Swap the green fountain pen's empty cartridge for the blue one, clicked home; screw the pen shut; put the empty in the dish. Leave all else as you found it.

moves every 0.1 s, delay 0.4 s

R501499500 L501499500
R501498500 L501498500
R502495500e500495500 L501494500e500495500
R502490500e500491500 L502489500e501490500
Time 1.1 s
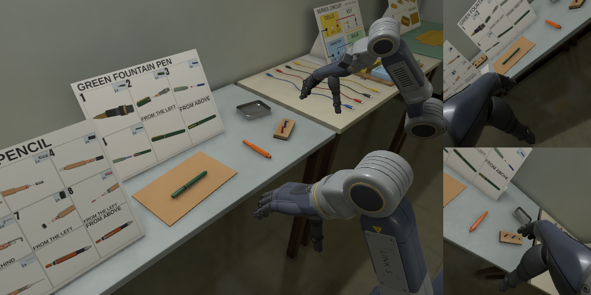C538 R568611446500600500435500576096t515488623i521606624m504606625r487607622l472604602e639617430 L531626345500600500566500424096t515512623i521394624m504394625r487393622l472396602e570642299

R502485500e500486500 L502485500e501486500
R501481499e500482500 L502481500e500482501
R501477499e499478500 L501477500e498478501
R501473500e498475500 L501473500e496475500
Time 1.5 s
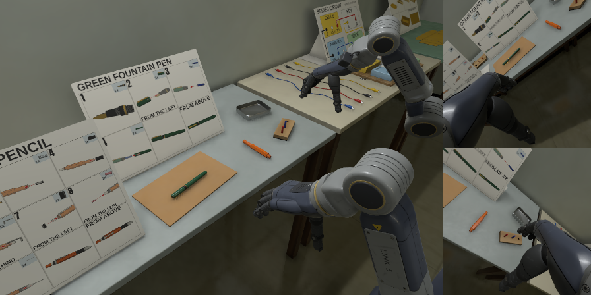C538 R568610446500600500435500576096t515488623i521606624m504606625r487607622l472604602e639616430 L530624345500600500566500424096t515512623i521394624m504394625r487393622l472396602e570641299

R502474500e499476500 L501474500e497476500
R502476500e500477500 L501476500e499477500
R502478500e500479500 L502478499e500479500
R501479500e500479500 L502478499e500480500
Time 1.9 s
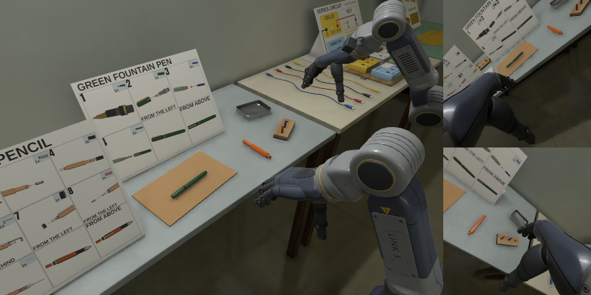C538 R568601445500600500435500576096t515488623i521606624m504606625r487607622l472604602e639608430 L531616345500600500566500424096t515512623i521394624m504394625r487393622l472396602e570633299

R501478500e500479500 L501478500e499479501
R501479500e500479500 L501479500e500480501
R502479500e500480500 L502479500e500480500
R502480500e500480500 L502479500e500480500
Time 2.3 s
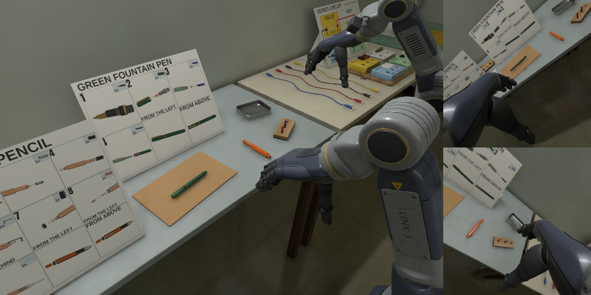C538 R568591446500600500435500576096t515488623i521606624m504606625r487607622l472604602e638597430 L531605345500600500566500424096t515512623i521394624m504394625r487393622l472396602e569623299

R502480500e500480500 L501480500e501481500
R502479500e500480500 L501480500e501480500
R502478500e500479500 L502478500e500479500
R501478499e500478500 L502477500e499479501
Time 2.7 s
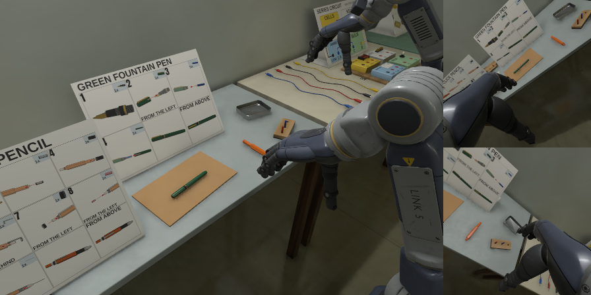C538 R568581446500600500435500576096t515488623i521606624m504606625r487607622l472604602e638586430 L531595345500600500566500424096t515512623i521394624m504394625r487393622l472396602e569612299

R501478499e500479500 L502478500e499479501
R502480500e500480500 L501480500e501481500
R502480500e500480500 L501479500e501480500
R502479500e500479500 L502478500e500479500
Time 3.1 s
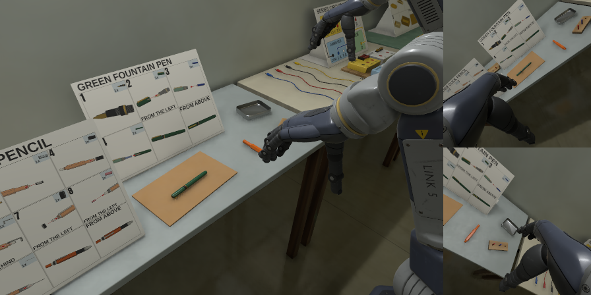C538 R568573446500600500435500576096t515488623i521606624m504606625r487607622l472604602e638579430 L531587345500600500566500424096t515512623i521394624m504394625r487393622l472396602e569605299

R502478500e500479500 L502479500e500480500
R502479500e500479500 L502479499e500480500
R501478500e500479500 L501478499e500479501
R501480500e500479500 L501479500e501480501
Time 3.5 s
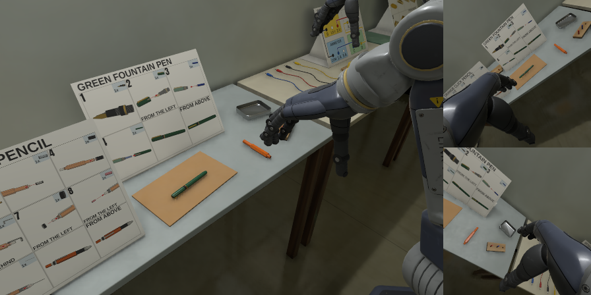C538 R568564446500600500435500576096t515488623i521606624m504606625r487607622l472604602e638570430 L530578345500600500566500424096t515512623i521394624m504394625r487393622l472396602e569596299

R502483500e501482500 L502483500e504483501
R502488500e502487500 L502488500e505487500
R502493500 L502493500e502493500
hold
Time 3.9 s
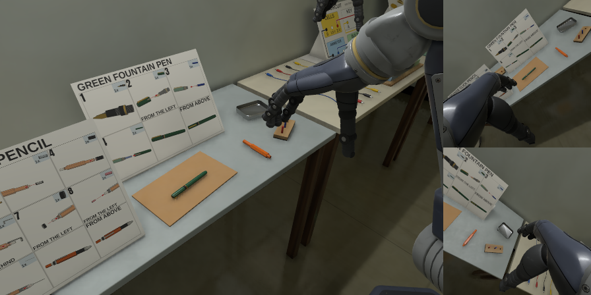C538 R568555446500600500435500576096t515488623i521606624m504606625r487607622l472604602e638561430 L530569345500600500566500424096t515512623i521394624m504394625r487393622l472396602e569587299

hold
L501498500
hold
hold
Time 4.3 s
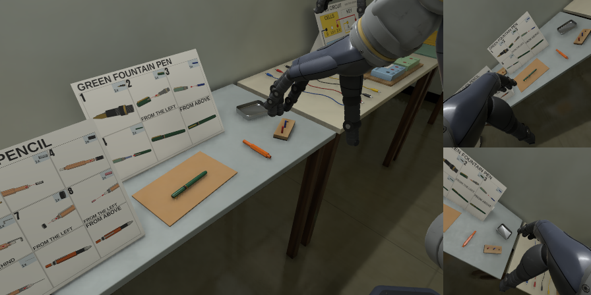C538 R568551446500600500435500576096t515488623i521606624m504606625r487607622l472604602e639555430 L531565345500600500566500424096t515512623i521394624m504394625r487393622l472396602e571581299

B501501500
B506505500
B513511500
B521518500
B529525500
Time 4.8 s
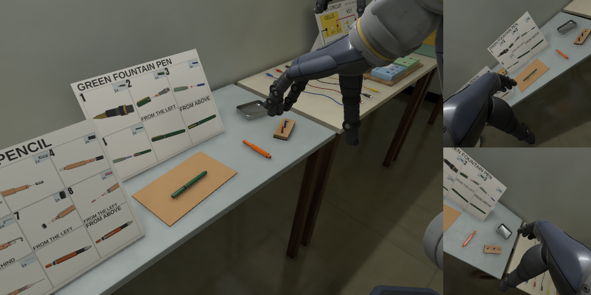C538 R568551446500600500435500576096t515488623i521606624m504606625r487607622l472604602e639556430 L530565345500600500566500424096t515512623i521394624m504394625r487393622l472396602e570581299

B536530501
B541535501
B545538500
B548541500
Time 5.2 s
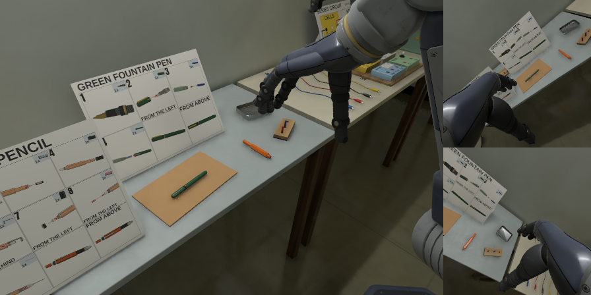C538 R560550447500600500435500576096t515488623i521606624m504606625r487607622l472604602e628555432 L523565347500600500566500424096t515512623i521394624m504394625r487393622l472396602e559581301

B550543501
B551544501
B551543500
B549542500
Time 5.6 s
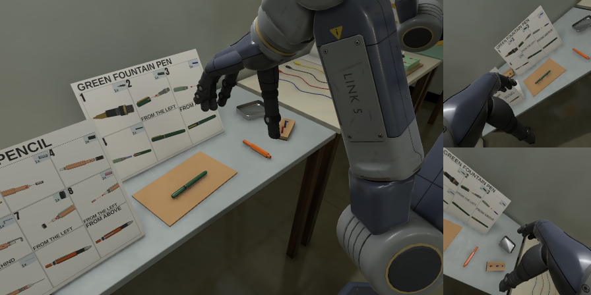C538 R538551450500600500435500576096t515488623i521606624m504606625r487607622l472604602e610555435 L501565350500600500566500425096t515512623i521394624m504394625r487393622l472396602e541581303

B546540501
B542536501
B537531500
B531526500
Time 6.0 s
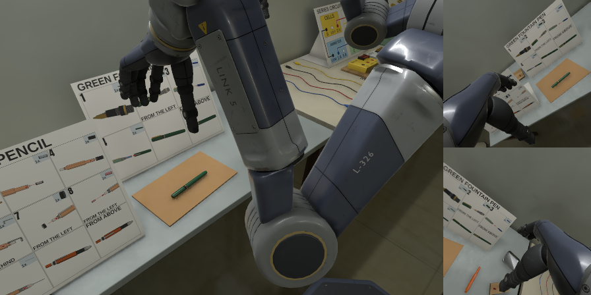C538 R509551454500600500434500575096t515488623i521606624m504606625r487607622l472604602e581555439 L472565354500600500566500425096t515512623i521394624m504394625r487393622l472396602e512581307

B524521500
B517514500
B509507500
hold
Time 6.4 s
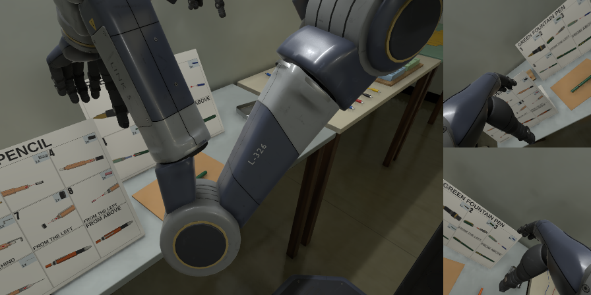C538 R485551457501600500434500575096t515488623i521606624m504606625r487607622l472604602e556556443 L448565357500600500566500425096t515512623i521394624m504394625r487393622l472396602e488581311

hold
hold
hold
hold
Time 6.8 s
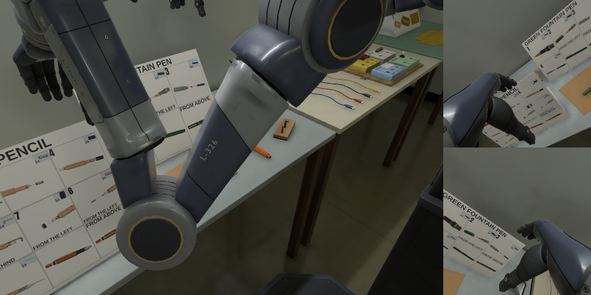C538 R474551459501600500434500575096t515488623i521606624m504606625r487607622l472604602e546556444 L437565359500600500566500425096t515512623i521394624m504394625r487393622l472396602e478581312

hold
hold
hold
hold
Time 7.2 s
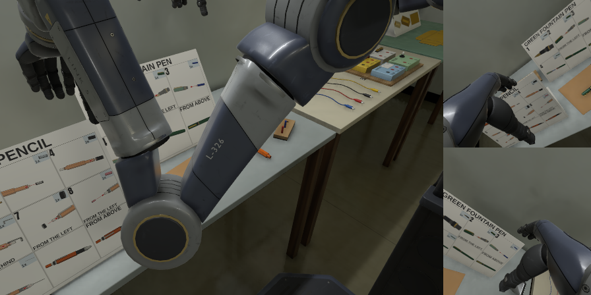C538 R476550459500600500434500575096t515488623i521606624m504606625r487607622l472604602e546556444 L439565358500600500566500425096t515512623i521394624m504394625r487393622l472396602e478581312

hold
Lm500501500
Li498500500m500515500r500508501l500501501
Li496500500m500547485r500538496l502520507
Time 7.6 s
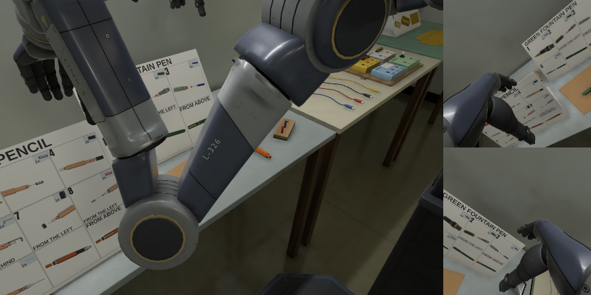C538 R475550459500600500434500575096t515488623i521606624m504606625r487607622l472604602e546555444 L438565359500600500566500425096t515512623i521394624m504394625r487393622l472396602e478581312

Li495500500m501555465r502563471l505552499
Lm502543453r502555450l507563471
Li498500500m502519463r502528451l505543452
Lr501505472l502514460
